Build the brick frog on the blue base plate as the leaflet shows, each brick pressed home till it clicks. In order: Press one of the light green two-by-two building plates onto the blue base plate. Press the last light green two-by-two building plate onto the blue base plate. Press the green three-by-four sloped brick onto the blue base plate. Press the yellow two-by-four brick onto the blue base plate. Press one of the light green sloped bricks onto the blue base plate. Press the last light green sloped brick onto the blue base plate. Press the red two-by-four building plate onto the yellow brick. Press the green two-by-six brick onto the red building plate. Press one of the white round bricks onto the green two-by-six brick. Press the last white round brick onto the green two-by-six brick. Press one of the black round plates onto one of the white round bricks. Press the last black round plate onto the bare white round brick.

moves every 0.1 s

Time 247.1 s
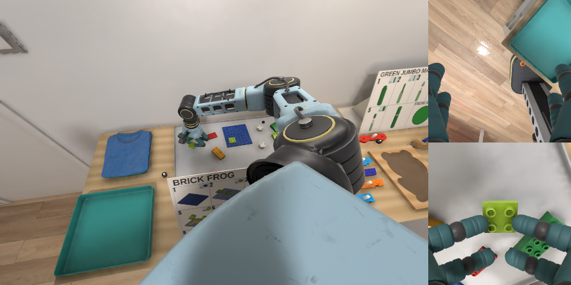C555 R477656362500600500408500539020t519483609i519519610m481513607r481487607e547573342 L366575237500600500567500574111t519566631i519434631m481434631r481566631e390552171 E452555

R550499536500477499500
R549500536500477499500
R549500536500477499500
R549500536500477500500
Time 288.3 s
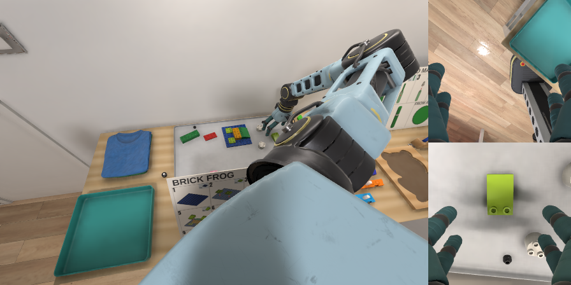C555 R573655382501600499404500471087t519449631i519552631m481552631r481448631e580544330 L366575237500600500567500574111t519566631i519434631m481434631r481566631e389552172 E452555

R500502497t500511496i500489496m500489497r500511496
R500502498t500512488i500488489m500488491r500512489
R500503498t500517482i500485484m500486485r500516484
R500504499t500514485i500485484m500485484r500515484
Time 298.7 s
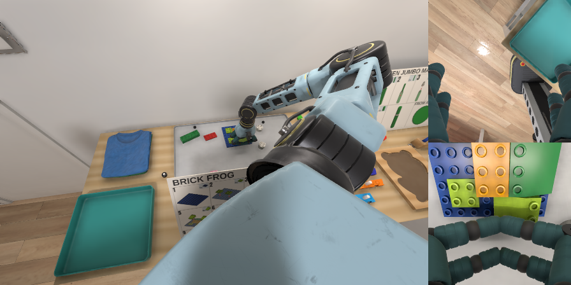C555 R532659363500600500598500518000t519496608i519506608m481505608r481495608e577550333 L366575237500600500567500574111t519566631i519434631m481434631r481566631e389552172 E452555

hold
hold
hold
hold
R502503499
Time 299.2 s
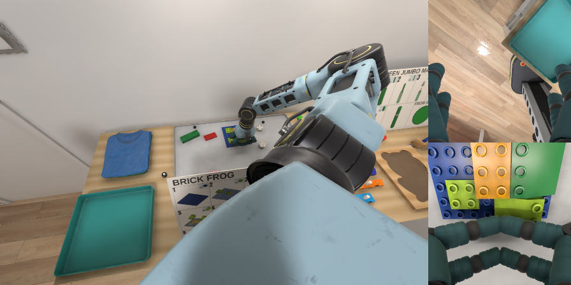C555 R531660363500600500598500518000t519496608i519506608m481505608r481495608e577551334 L366575237500600500567500574111t519566631i519434631m481434631r481566631e389552172 E452555

R502506499
R502509499
R501509499
R501511499
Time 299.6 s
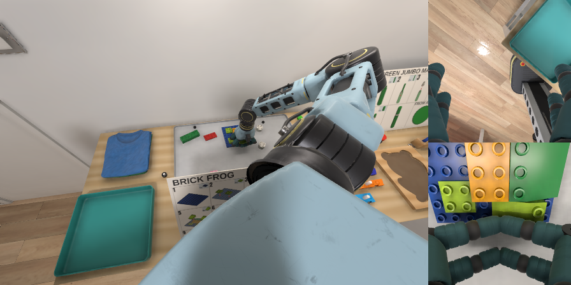C555 R532663363500600500598500518000t519496608i519506608m481505608r481495608e576552334 L366575237500600500567500574111t519566631i519434631m481434631r481566631e389552172 E452555

R500512499
R500513500
R500513499
Ri500487490
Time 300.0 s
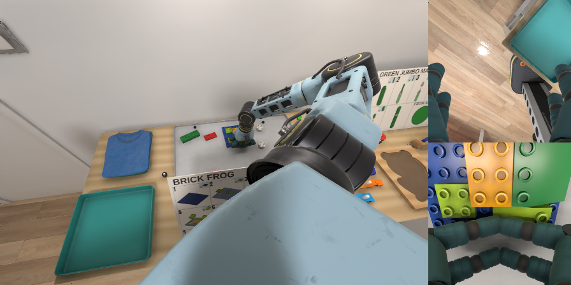C555 R532665364500600501598500518000t519496608i519505606m481505608r481495608e576555335 L366575237500600501567499574111t519566631i519434631m481434631r481566631e390552173 E452555

R502510499
hold
hold
hold
R503505499
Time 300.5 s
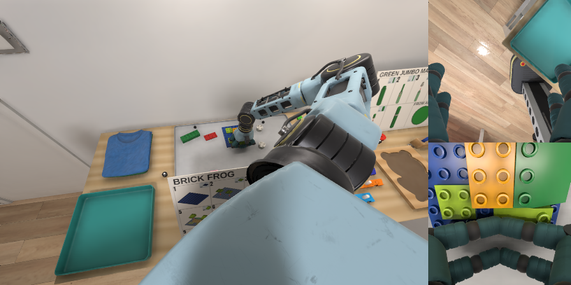C555 R532665364501600502598499518000t519496607i519505605m481505608r481495608e576556335 L366575237500600501567499574111t519566631i519434631m481434631r481566631e390552173 E452555

R503501499
R503498499
R503494499
R502493499
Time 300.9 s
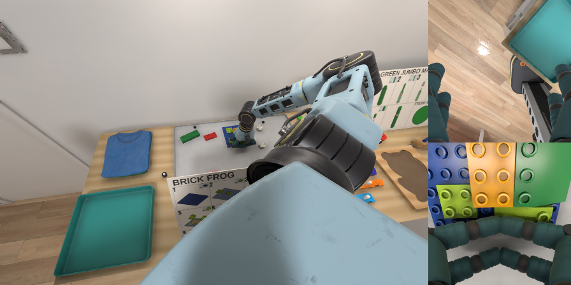C555 R532664363500600500598500518000t519496608i519506607m481505608r481495608e576554334 L366575237500600500567500574111t519566631i519434631m481434631r481566631e389552172 E452555

R501491499i500486489
R500490499500500500500
R500489499
R500486499
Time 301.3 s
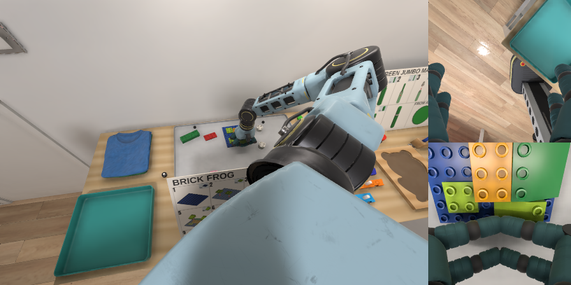C555 R532661363500600500598500518000t519496608i519506608m481505608r481495608e577552334 L366575237500600500567500574111t519566631i519434631m481434631r481566631e389552172 E452555

R501484498
R505481498
R511480496500498500500m500487489r500513489
R525484493500491500500t500502496i500493493m500494493r500506493
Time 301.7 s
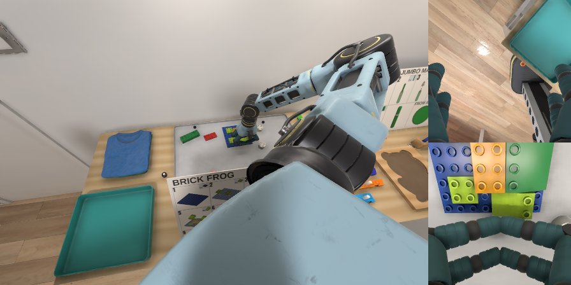C555 R534655362500600501598500519000t519496608i519506608m481505608r481495608e578546333 L366575237500600500567500574111t519566631i519434631m481434631r481566631e389552172 E452555

R540490488500483500500t500491499i500507499m500508499r500492499
R554497484499474500500t500483501i500517501m500517501r500483501
R562502482499468500500i500518502m500518502r500482502
R566504480500465500500t500488502i500513502m500513502r500487502e505476489
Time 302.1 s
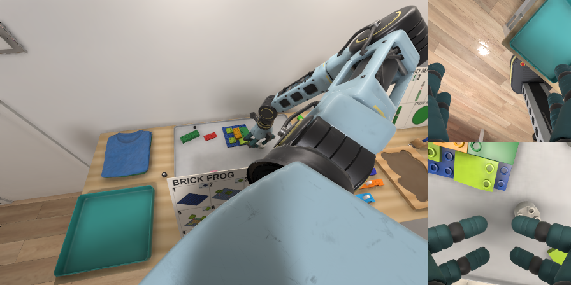C555 R550655358500600500589500546024t519480609i519520608m481520609r481480609e579535330 L366575237500600500567500574111t519566631i519434631m481434631r481566631e389552172 E452555

R568504480500463500500
R569504480500463500500
R570503480500463499500
R565504482500467499500
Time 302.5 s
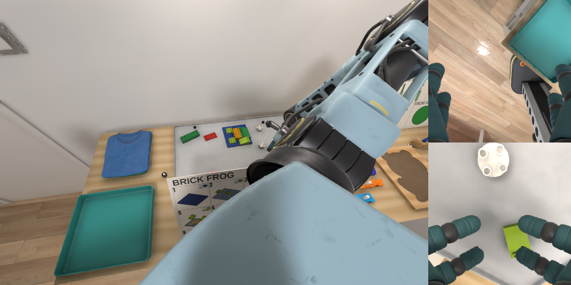C555 R572656352500600500563500578032t519476609i519524609m481524609r481476609e581530326 L366575237500600500567500574111t519566631i519434631m481434631r481566631e389552172 E452555

R558504484500472499500
R544506487500481500500
R531507490
R518506494
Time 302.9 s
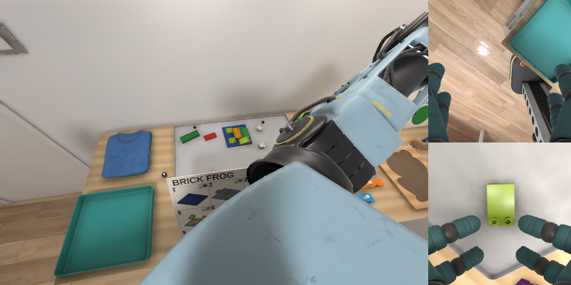C555 R586658348500600500546500589032t519476609i519524609m481524609r481476609e585531322 L366575237500600500567500574111t519566631i519434631m481434631r481566631e389552172 E452555

hold
hold
hold
hold
R500501499
